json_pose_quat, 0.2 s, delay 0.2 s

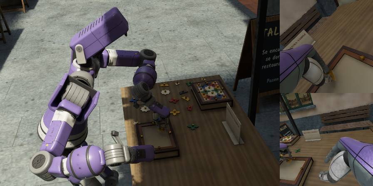R 335 -346 212, -5 71 -71, 100 7 0, 15, tips 15 26 124, 15 68 125, 6 44 74, -10 40 66. L 404 -32 101, -1 0 -100, -97 25 1, 1, tips 15 -36 124, 16 -58 125, 6 -45 62, -10 -43 56. Base. Camera 438 -1413 1135, -8 85 -51, 100 4 -9
{"right": {"position": [0.335, -0.346, 0.212], "rotation": [0.280, -0.631, -0.674, -0.262], "gripper": 0.015, "thumb": [0.015, 0.026, 0.124], "index": [0.015, 0.068, 0.125], "middle": [0.006, 0.044, 0.074], "ring": [-0.010, 0.040, 0.066]}, "left": {"position": [0.404, -0.032, 0.101], "rotation": [0.004, 0.611, -0.791, -0.002], "gripper": 0.001, "thumb": [0.015, -0.036, 0.124], "index": [0.016, -0.058, 0.125], "middle": [0.006, -0.045, 0.062], "ring": [-0.010, -0.043, 0.056]}, "base": [0.000, 0.000, 0.000]}

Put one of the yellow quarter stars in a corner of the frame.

{"right": {"rotation": [0.280, -0.631, -0.674, -0.263], "gripper": 0.014, "ring": [-0.010, 0.040, 0.065]}, "left": {"position": [0.419, -0.073, 0.100], "rotation": [0.001, 0.711, -0.703, -0.001], "gripper": 0.000, "thumb": [0.016, -0.045, 0.122], "index": [0.018, -0.048, 0.123], "ring": [-0.010, -0.042, 0.056]}}
